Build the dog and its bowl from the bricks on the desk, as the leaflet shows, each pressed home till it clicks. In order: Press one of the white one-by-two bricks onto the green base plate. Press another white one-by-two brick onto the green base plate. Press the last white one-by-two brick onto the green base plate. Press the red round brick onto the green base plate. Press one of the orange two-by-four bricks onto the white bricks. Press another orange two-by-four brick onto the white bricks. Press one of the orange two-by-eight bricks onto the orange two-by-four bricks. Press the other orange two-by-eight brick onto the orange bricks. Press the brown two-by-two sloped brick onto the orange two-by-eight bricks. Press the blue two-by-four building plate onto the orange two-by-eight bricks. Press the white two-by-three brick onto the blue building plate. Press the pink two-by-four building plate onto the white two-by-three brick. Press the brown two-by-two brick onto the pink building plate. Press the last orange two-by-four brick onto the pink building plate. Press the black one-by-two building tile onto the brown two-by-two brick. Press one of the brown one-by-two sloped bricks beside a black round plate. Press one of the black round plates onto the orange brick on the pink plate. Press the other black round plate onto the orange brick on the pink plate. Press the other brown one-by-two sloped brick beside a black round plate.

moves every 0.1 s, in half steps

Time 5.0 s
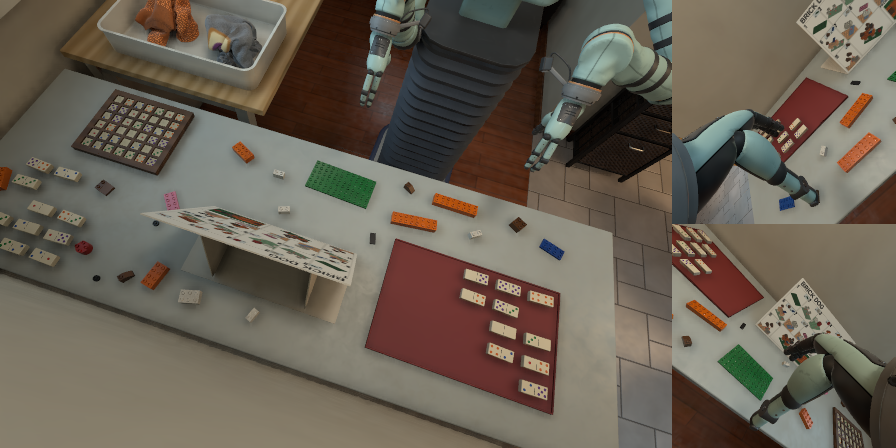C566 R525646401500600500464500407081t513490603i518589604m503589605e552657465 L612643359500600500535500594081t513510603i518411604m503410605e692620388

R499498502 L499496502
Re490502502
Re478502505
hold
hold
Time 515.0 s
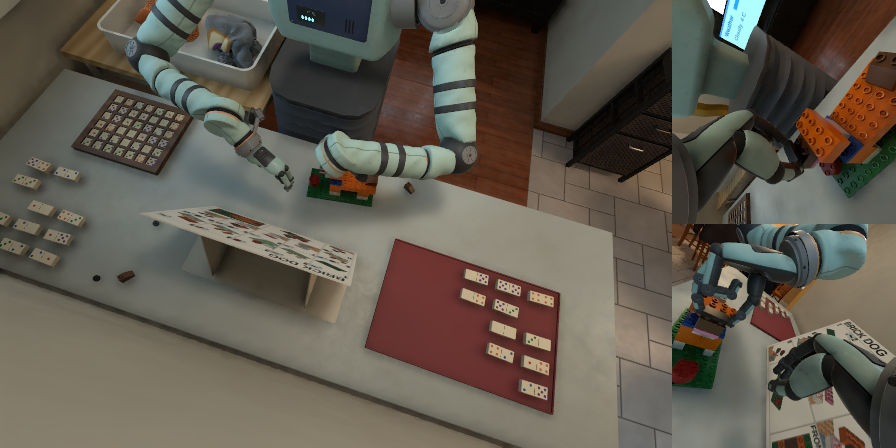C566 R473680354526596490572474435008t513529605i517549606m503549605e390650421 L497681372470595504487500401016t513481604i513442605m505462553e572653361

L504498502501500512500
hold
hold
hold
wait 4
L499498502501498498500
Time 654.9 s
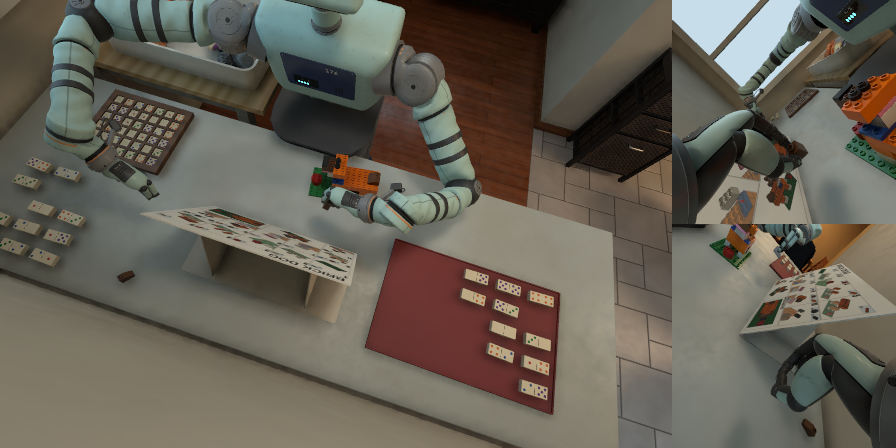C566 R390686344500600495582497443000t515534590i516541591m506538553e364634429 L501681341463590522586542471004t515473604i515450605m506462553e590687356

R464526429489530510500
R464526429489530510500
R465524427489528510500
R469520424490526508500
R475518416491518505500e523526429
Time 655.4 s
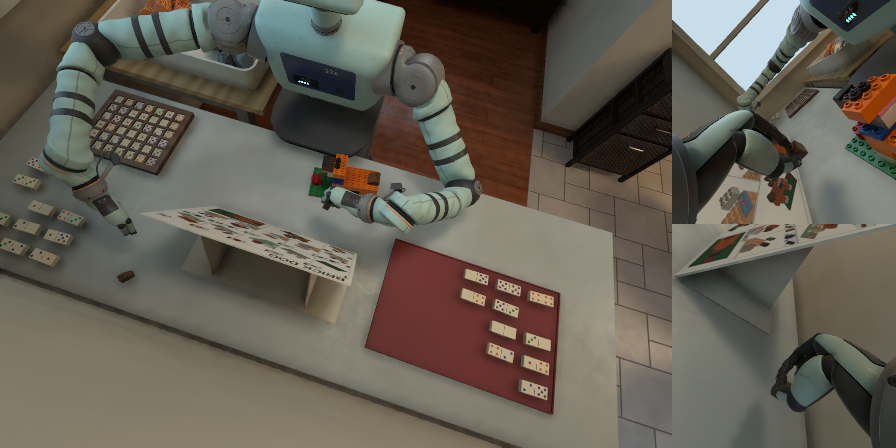C566 R380693326491599489567497425000t515534590i516541591m506538553e367642417 L501681341463590522586542471004t515473604i515450605m506462553e590686356

R482518410494510504500
R486514410497508503500
R490510416499506502500
R494506440498504504500
R501500465
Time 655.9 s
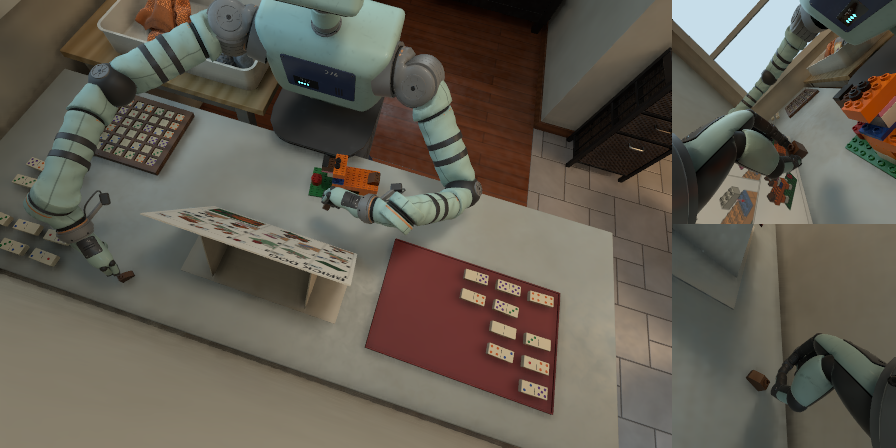C566 R373698302489599488560497420000t515534590i516541591m506538553e377648396 L501681341463590522586542471004t515473604i515450605m506462553e590687356

R503496484
hold
hold
hold
hold
hold
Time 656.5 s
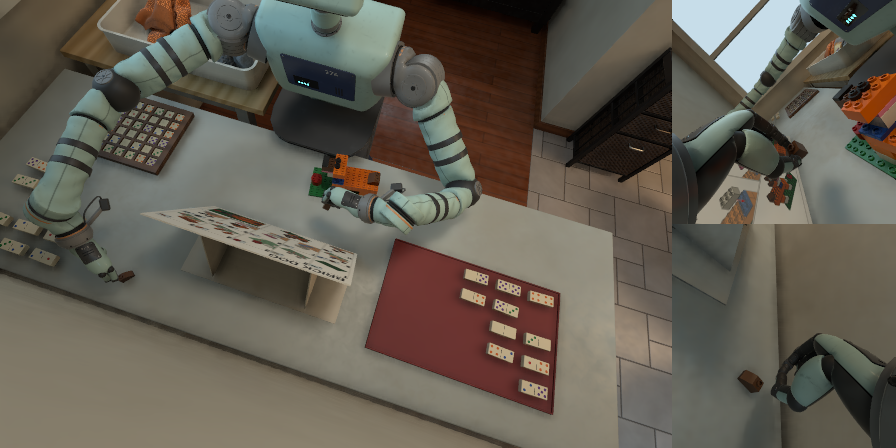C566 R373698299488598487559497420000t515534590i516541591m506538553e379649393 L501681341463590522586542471004t515473604i515450605m506462553e590687356

R503496503
R505496504
hold
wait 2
Rt501507498i501495499
Rt501500504i499505508m500499501
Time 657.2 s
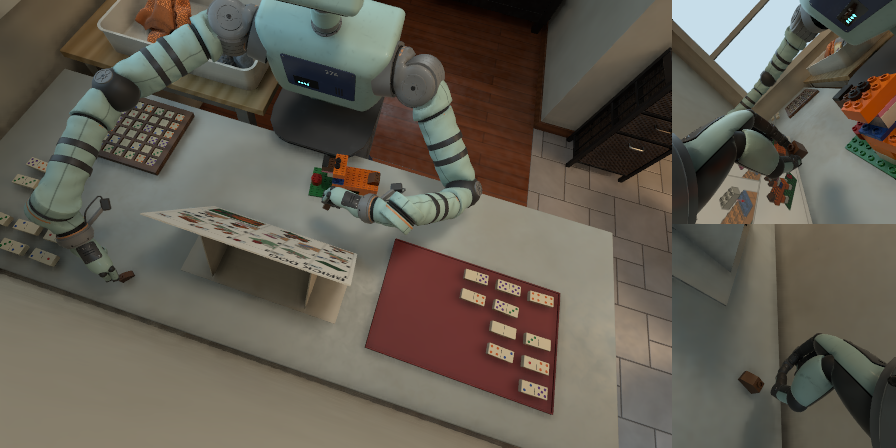C566 R374698299488598487559497420000t515534590i517541591m506538553e379649394 L501681341463590522586542471004t515473604i515450605m506462553e590687356

Rt499483513i496526515m500499504
Rt497465513i496537512m500499507
Rt498462508i498537504m499501506
Rt500473501m499500505
Rt500485498i500512497m500499504
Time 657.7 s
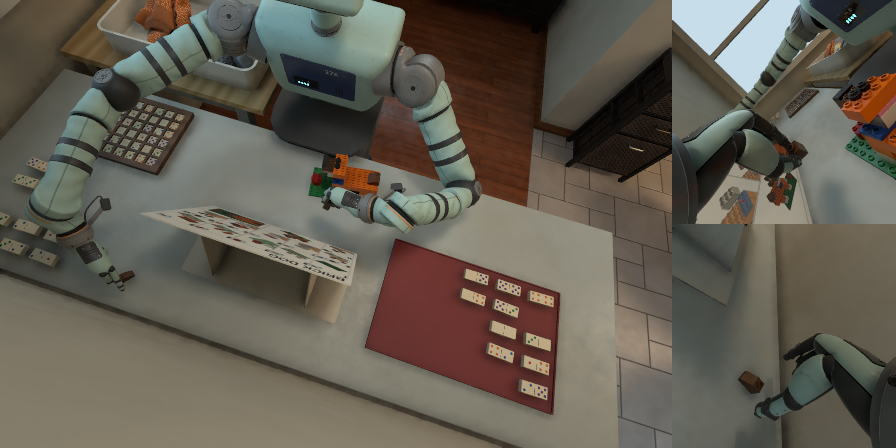C566 R374698299488598487559497420052t513496605i513584605m505538560e379649394 L501681341463590522586542471004t515473604i515450605m506462553e590687356

hold
hold
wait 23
R503498503t500509501i500495501
R503502503t500515501i500490501
R502508505501502498500t500515501i500488500
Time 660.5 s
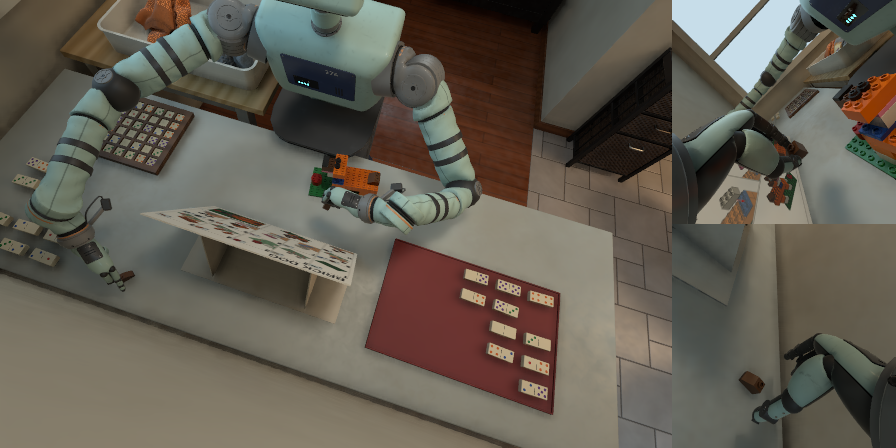C566 R374699300488598487559497420049t513498604i513581606m505536563e379649394 L501681341463590522586542471004t515473604i515450605m506462553e590687356

R501512507t500513500
R501514507t500513500i500492499
R502516505t500512500i500489500
R502518505t500504500i500488500
R503518503t500502500i500495500
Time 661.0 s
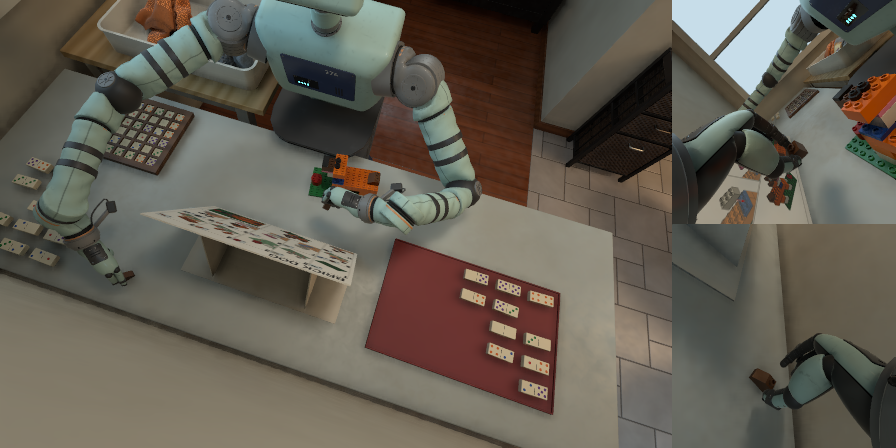C566 R374704301488599487559497419022t513515604i513564605m505536563e379652394 L501681341463590522586542471004t515473604i515450605m506462553e590687356

R503516503t500502500i500496500
R501514503t500503500
R501510503i500496500m500500499
R501504503i500499500
hold
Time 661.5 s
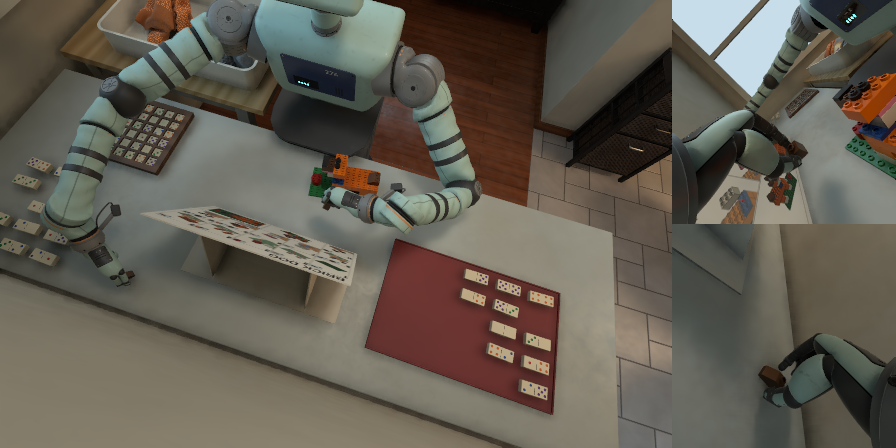C566 R374708300489599487559496419018t513518604i513560605m506536562e380654394 L501681341463590522586542471004t515473604i515450605m506462553e590687356

hold
Rm500500501
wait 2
Rt500505500i500495500
hold
Rt500505500i500495500
Rt500504500i500495500
Rt500504500i500495500
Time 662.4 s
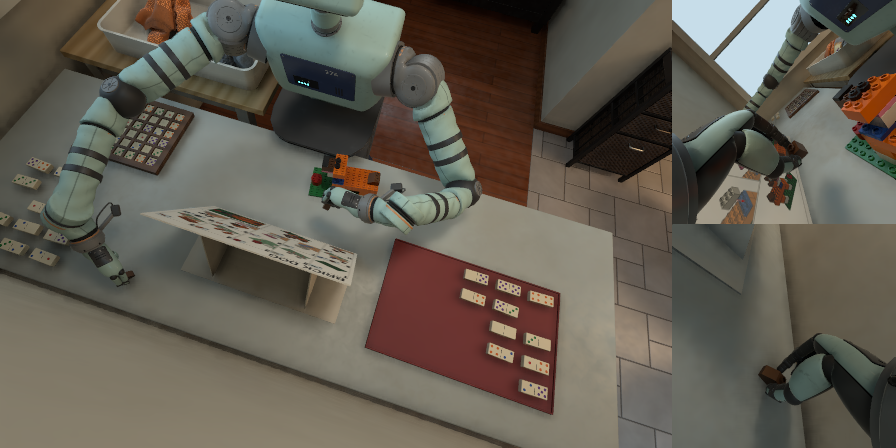C566 R374708300488599487559496419009t513523605i513554606m506536563e380654394 L501681341463590522586542471004t515473604i515450605m506462553e590687356

Rt499504500i500495500
Rt499504500i500494500
Rt500502499i500497499
Rt501508498i501491497m500500498
Rt502514495i503486494m500500497
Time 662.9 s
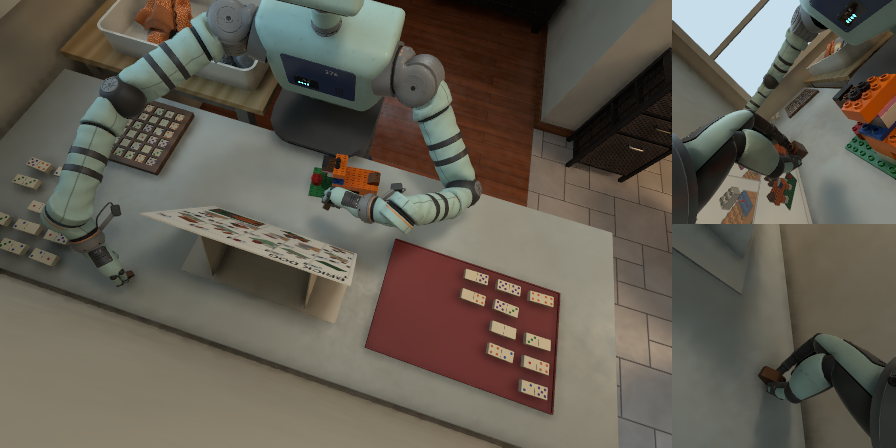C566 R374708300488599487559496419005t513526605i513550606m506536562e380654394 L501681341463590522586542471004t515473604i515450605m506462553e590687356

Rt502517494i503485494
Rt502517494i503484494m500500497
Rm500500497
hold
Rm500500497
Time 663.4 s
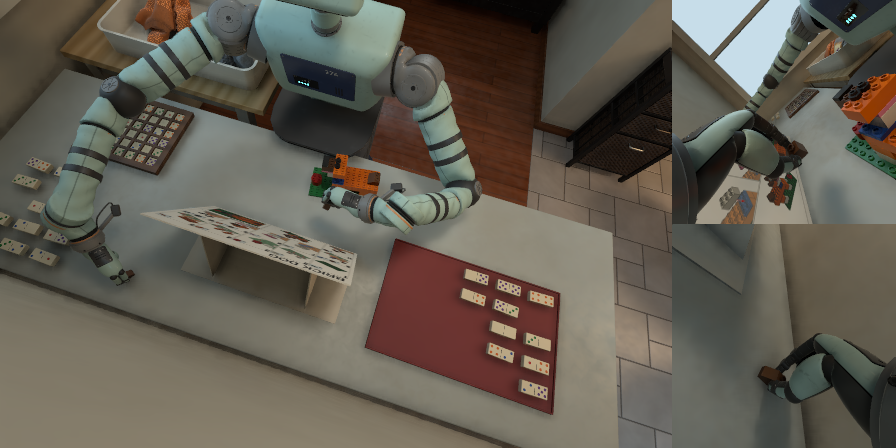C566 R374708300488599487559496419003t513527604i515550606m506536558e380654394 L501681341463590522586542471004t515473604i515450605m506462553e590687356

hold
hold
R503490503t503516495m500500498
R503484503
R502478510
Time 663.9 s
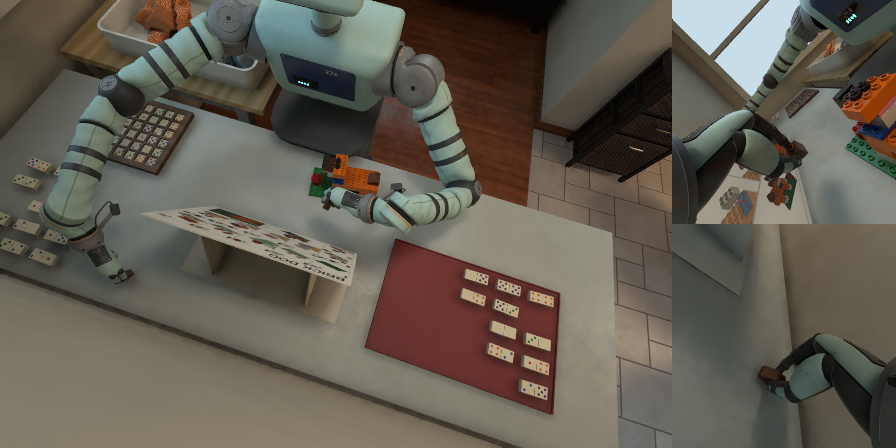C566 R374707301488599487559496419003t513527604i515550606m506536554e379653394 L501681341463590522586542471004t515473604i515450605m506462553e590687356

R504472520m500501499
R511464538e472472538
R518460561500498500500
R527470580
R533484592501496498500
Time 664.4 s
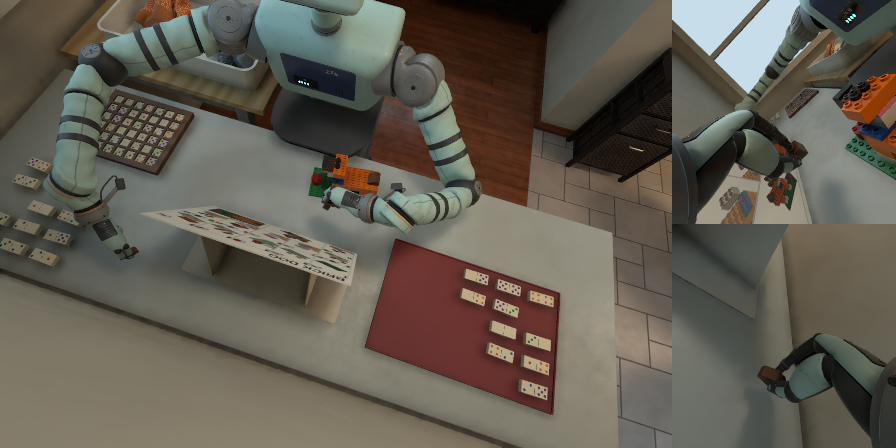C566 R379699315488598487559496420004t513527604i515550606m506537553e370645408 L501681341463590522586542471004t515473604i515450605m506462553e590687356

R536490595
R536490595501496498500
R535488597501494498500t504516494m500501499
R536486595e490458570
R543488588504496495500
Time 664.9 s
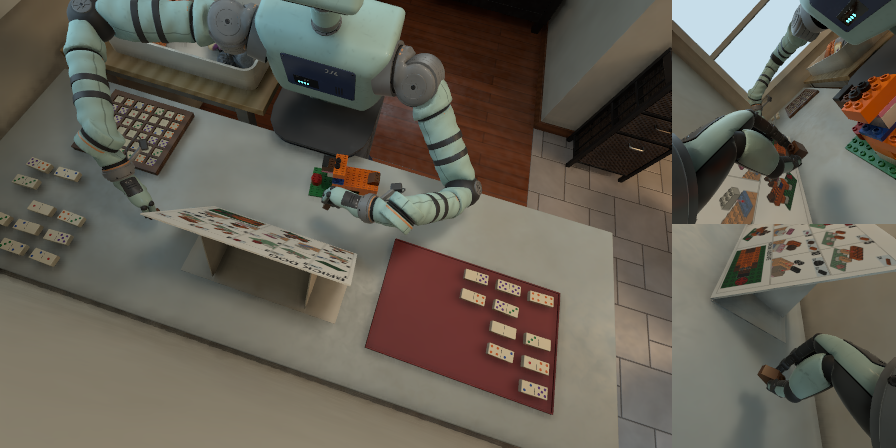C566 R388696341488598486562496422004t515527604i515550606m506538553e364635431 L501681341463590522586542471004t515473604i515450605m506462553e590686356

R553490581508494493500
R563488573511494490500
R571486566515494487500
R575488563517492486500
R576488561517492488500
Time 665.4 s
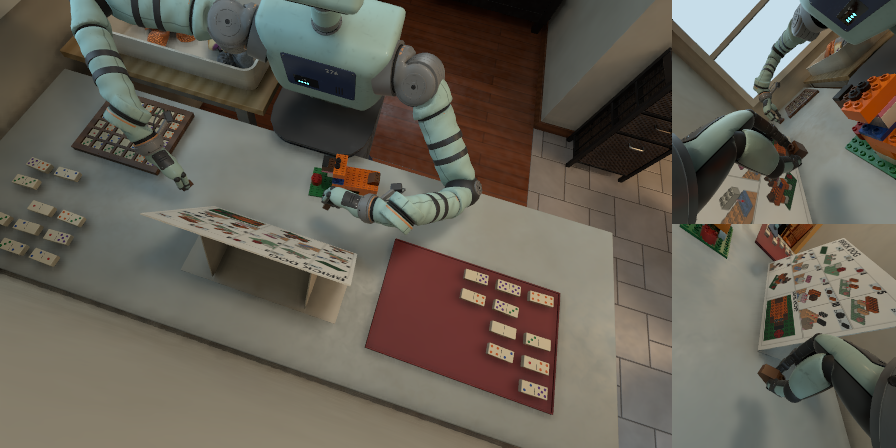C566 R407694360499600497566498425004t515528604i515550606m506538553e364628441 L501681341463590522586542471004t515473604i515450605m506462553e590686356

R572488559515494487500
R565488554512494488500
R548490539510494492500
R530494525507496494500
R517496512
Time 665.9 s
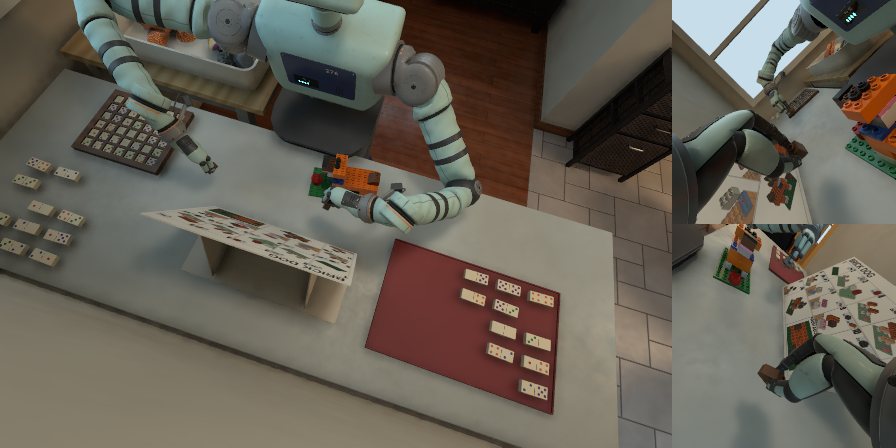C566 R420692371506600505569500428004t515528604i515550606m506538553e365626443 L501681341463590522586542471004t515473604i515450605m506462553e590686356

hold
R502496501501500498500
hold
hold
hold
Rt502515495i501483493
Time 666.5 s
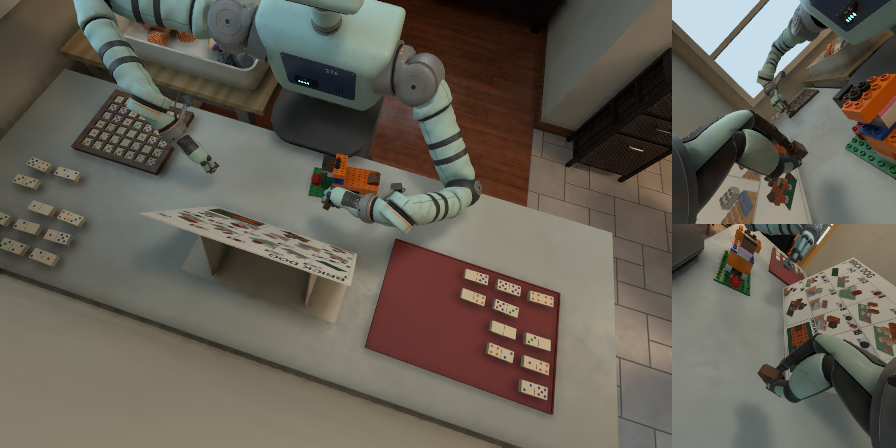C566 R421692371507600506569500428004t515528604i515550606m506538553e365626443 L501681341463590522586542471004t515473604i515450605m506462553e590686356

Lt500485495i501515494
R500498500
hold
hold
hold
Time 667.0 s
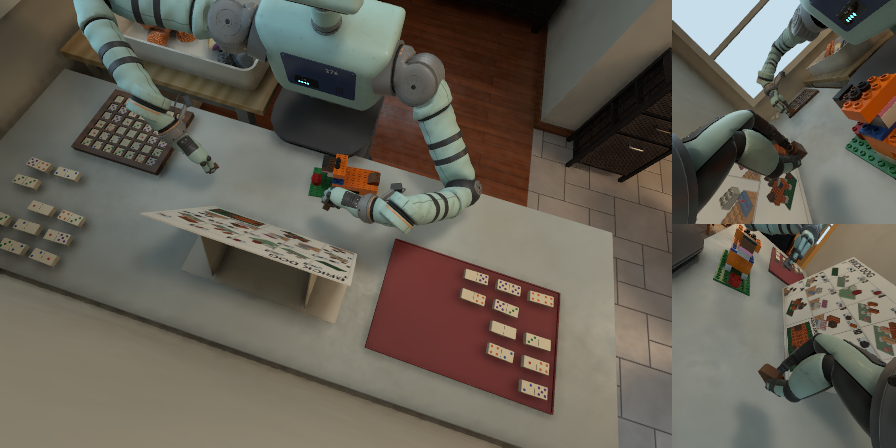C566 R420692371507600506569500428004t516527604i514550606m506538552e365626443 L501681341463590522586542471004t514473604i514450605m506462553e590686356

R502490505t500515495 L501490503e506484496
R502474505e500488504 L501476503e520448496
R503458503497500501500e500482504 L502458505497500501500e524420500
R502448505e499478506 L504446506e521412503
R502446505e500480504 L503446503e512420503
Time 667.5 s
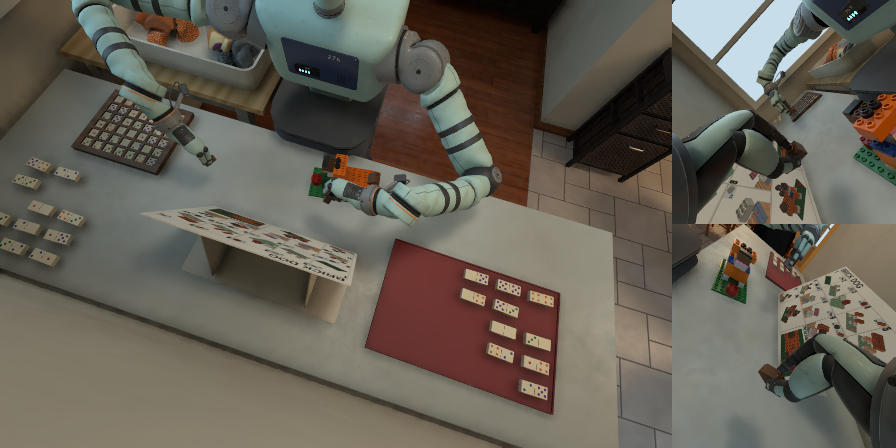C566 R421682372506600505569499428004t516527604i514550606m506538552e365621445 L501671342463590521586542471004t514473604i514450605m506462553e595671356

R500452500e501482503 L500452500e505430504
R501460498e500486500 L501460498e501438507
R500466500t499515495e502490501 L501466498e500444509
R500476500e503494499 L500476500e497454512
R502492501502500501500 L500492500503500499500
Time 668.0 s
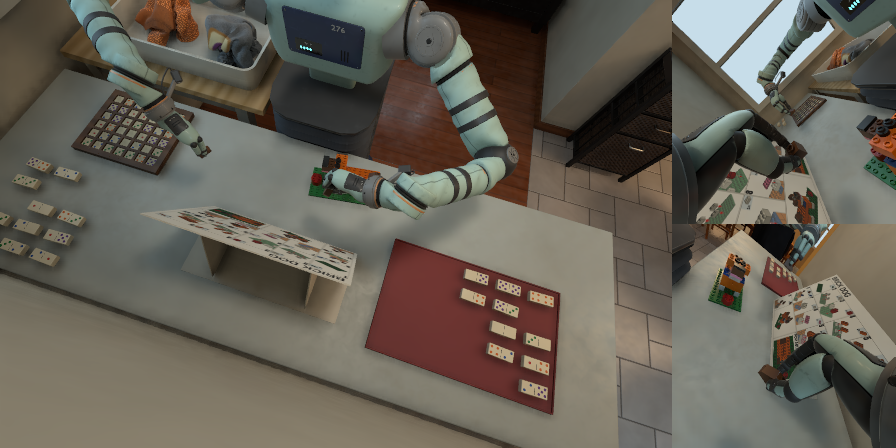C566 R421674371507600505569499428004t515527604i514550606m506538552e366617447 L501662341463590521586542471004t514473604i514450605m506462553e596654358

L502500501
hold
R500494500
hold
R503494503
